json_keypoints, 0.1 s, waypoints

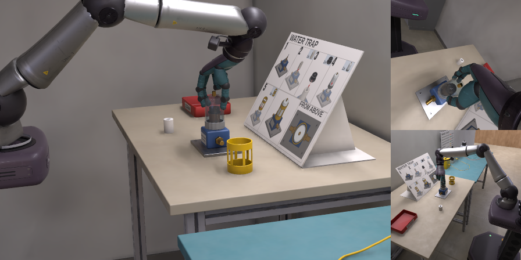R 583 1 122, 0 0 -100, -50 87 0, 46, tips 17 16 124, 25 77 126, 7 77 126, -10 43 56, -22 42 51. Base. Camera 137 -1566 494, 23 94 -26, 97 -25 -3
{"arm": {"points": [582.7, 0.7, 242.0, 599.0, -27.9, 122.0, 566.2, 29.0, 121.9], "thumb": [16.7, 16.1, 124.4], "index": [25.0, 76.5, 125.9], "middle": [6.6, 77.0, 125.7], "ring": [-9.9, 43.2, 55.7], "little": [-21.7, 41.8, 50.9]}, "base": [0.0, 0.0, 0.000]}

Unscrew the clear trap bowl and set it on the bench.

{"arm": {"points": [583.6, 0.6, 241.6, 603.8, -35.6, 121.7, 563.1, 36.3, 121.5], "thumb": [15.7, 6.4, 123.5], "index": [24.5, 86.6, 124.9], "middle": [6.6, 87.0, 124.7], "ring": [-9.9, 40.7, 58.2], "little": [-21.3, 39.8, 52.9]}, "base": [0.2, 0.0, 0.000]}
